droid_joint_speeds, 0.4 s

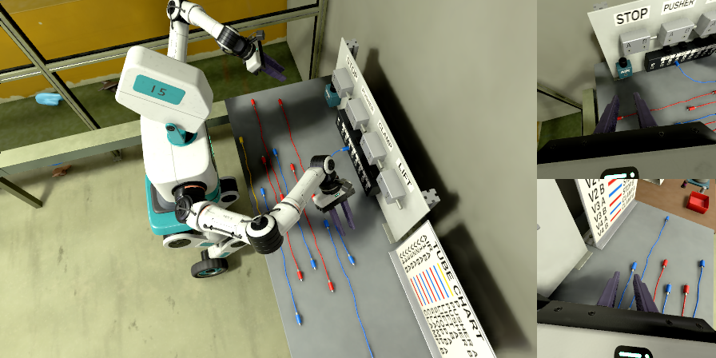R joints 129 39 -128 96 -99 96 116, 536 -395 951, 22 -62 -75, -94 -34 0, 32. L joints 152 53 -110 120 -80 77 59, 462 199 1101, 67 -8 -74, -11 -99 0, 34. Torso joints 230. Base. Camera 226 -708 2109, 8 44 -90, 97 -24 -3

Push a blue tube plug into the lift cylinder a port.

[-0.22, 0.01, -0.10, -0.26, 0.00, 0.01, 0.26, 0.71, 0.00, 0.00, 0.00, 0.01, 0.00, 0.00, 0.00, 0.73, 0.002, 0.000, 0.000, 0.000]
